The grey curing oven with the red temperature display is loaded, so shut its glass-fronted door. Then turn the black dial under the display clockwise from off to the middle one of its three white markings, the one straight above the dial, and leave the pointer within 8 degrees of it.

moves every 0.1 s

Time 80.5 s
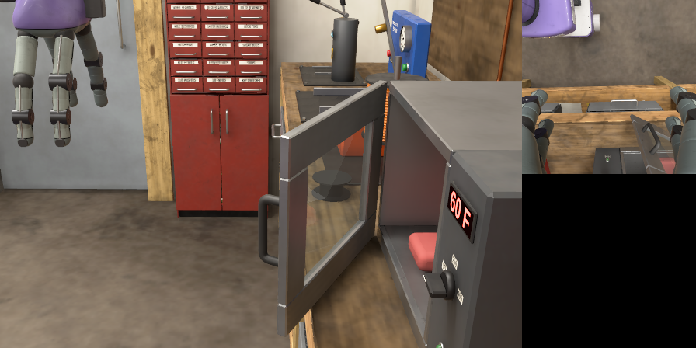C522 R447545404500600500500500600126t518426647i518574647m482574647r482426647e400501338

hold
hold
R501500501499499499500
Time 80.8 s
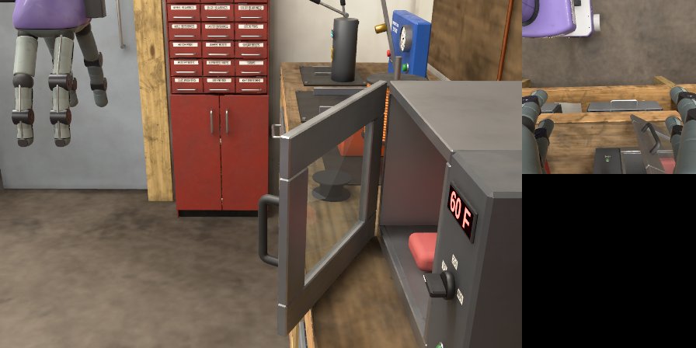C522 R447545404500600500500500600126t518426647i518574647m482574647r482426647e400501338

R503501502498498498500t500503501i500496501m500496501r500504501
R504502504497498498500t500507502i500490503m500490503r500510503
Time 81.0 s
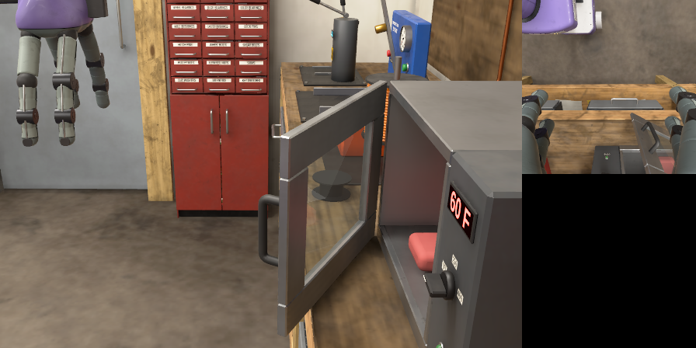C522 R448545404502600498499502600126t518428647i518572647m482572647r482428647e401501339

R506502505495497497500t500502500i500499500m500499500r500501500
R509503507494495495500t500508502i500488503m500488503r500512503
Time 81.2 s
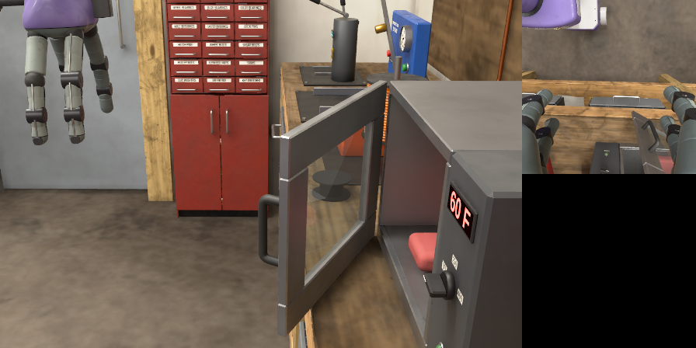C522 R450546406505600494496506600122t518431648i518568648m482568648r482432648e402502341

R511505509493494494500t500499499i500502498m500502498r500498498
R512506509492494494500t500501500i500499500m500499500r500501500
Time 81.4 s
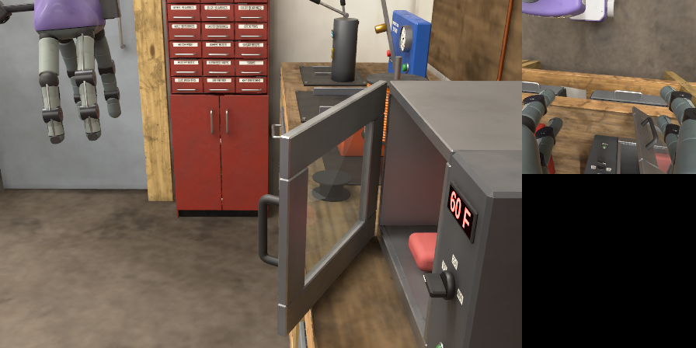C522 R453547407510599488492512599116t518433648i518565649m482565649r482435649e404503344

R513506511490493493500t500508501i500489502m500489502r500511502
R513506512489492492500t500500499i500501499m500501499r500499499
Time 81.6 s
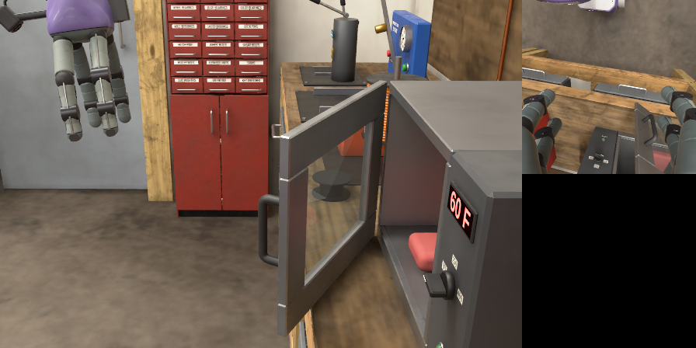C522 R456548410516597481487521597109t518437649i518561650m482561650r482439650e406504349

R513507513490492492500t500502498i500501498m500501498r500499498
R514507512490492492500t500501498i500504497m500504497r500496497
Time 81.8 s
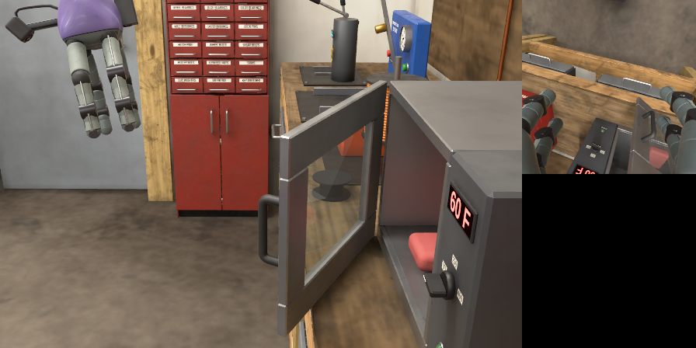C522 R459550412523594475482529594113t518435647i518564648m482564648r482436648e408506354

R514507511489492491500i500495498m500495498r500505498
R514507512489492491500t500505500i500497499m500497499r500503499
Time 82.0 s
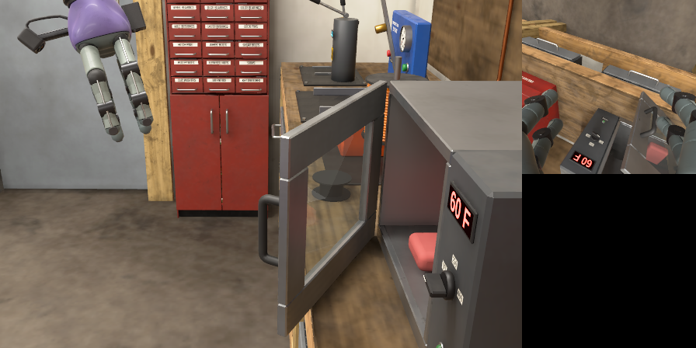C522 R463551415531590469479539590107t518438647i518561647m482561647r482439647e410508358

R514507512490492492500t500505500i500496500m500496500r500504500
R515507511490492492500i500495500m500495500r500505500
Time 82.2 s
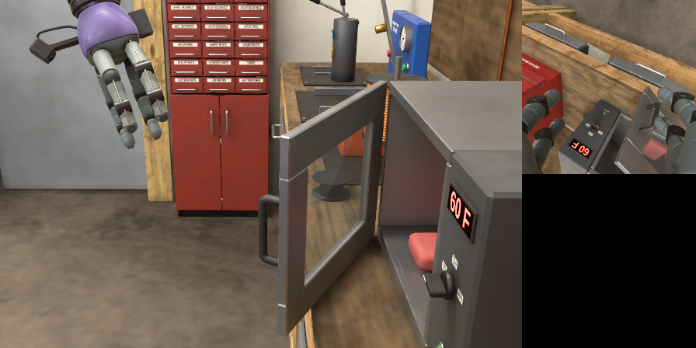C522 R466553417538585464476547585102t518441647i518560647m482560647r482440647e411510363

R515507511489492491500t500508500
R514507512489492491500t500508500i500495500m500495500r500505500
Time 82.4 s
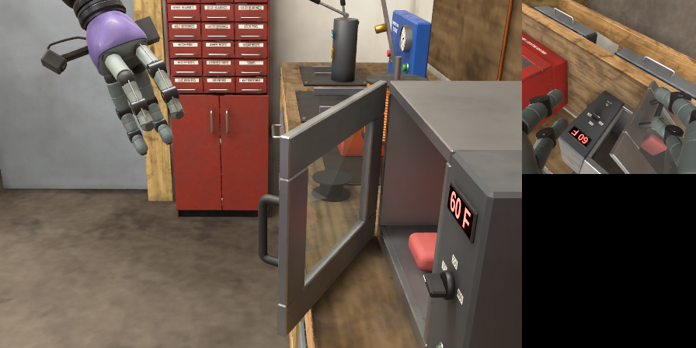C522 R470554420546579459474556579094t518446647i518556647m482556647r482444647e411512367

R514507512490491492500t500508500i500495500m500495500r500505500
R514507510490491492500t500506500i500495500m500495500r500505500
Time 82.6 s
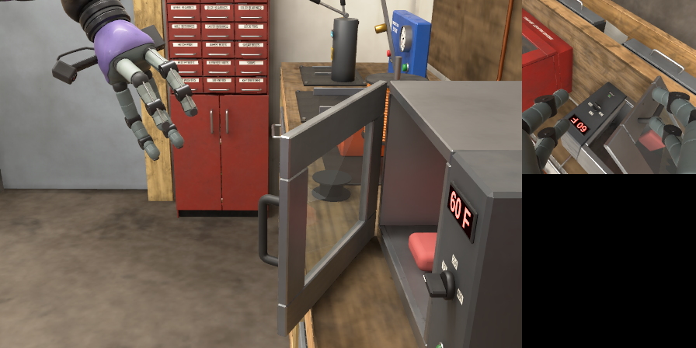C522 R473556422554573457473563573087t518450647i518553647m482553647r482447647e412514370

R514507510489492492500t500505500i500490500m500490500r500510500
R514507512489492492500t500505500i500495500m500495500r500505500
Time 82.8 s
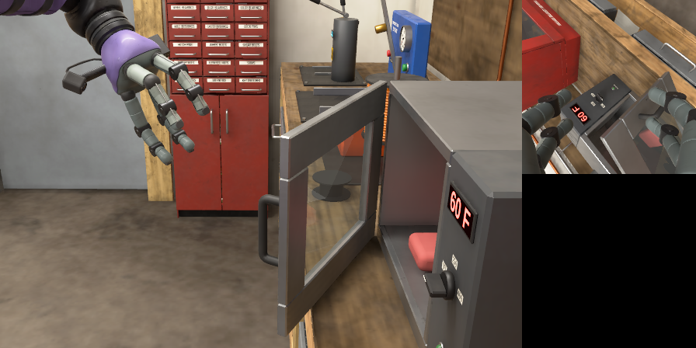C522 R477557425561565454473571565079t518453647i518548647m482548647r482452647e412516374

R515507512490492491500t500505500i500495500m500495500r500505500
R515507511490492491500t500505500i500495500m500495500r500505500
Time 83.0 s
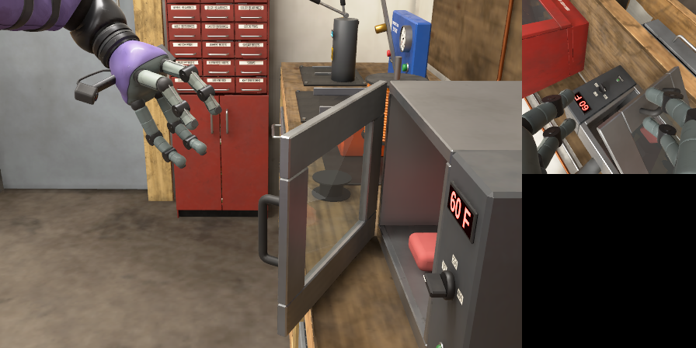C522 R480558427568557454474578557074t518457647i518547647m482547647r482453647e412518377

R515507511489492492500t500506500
R515508512489492492500t500505500i500495500m500495500r500505500
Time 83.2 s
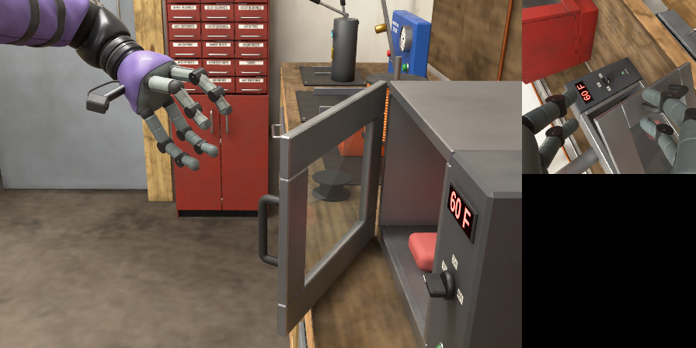C522 R484560430574549453475584549067t518460647i518543647m482543647r482457647e412520380

R515507512490491492500t500504500i500495500m500495500r500505500
R514507511490491492500t500505500i500495500m500495500r500505500
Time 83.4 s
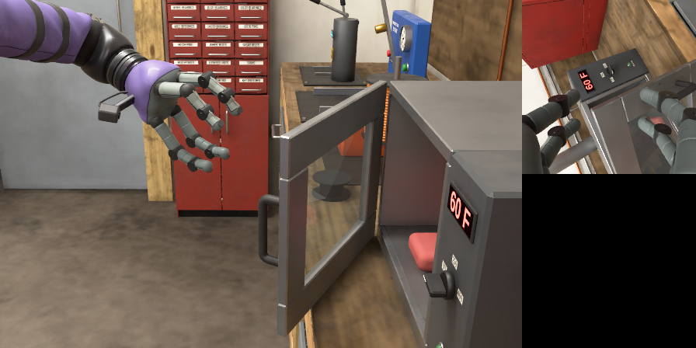C522 R488561433580541455478589540062t518462647i518541647m482541647r482459647e413522382

R514507510489492491500t500505500i500490500m500490500r500510500
R515508511489492492500t500505500i500495500m500495500r500505500
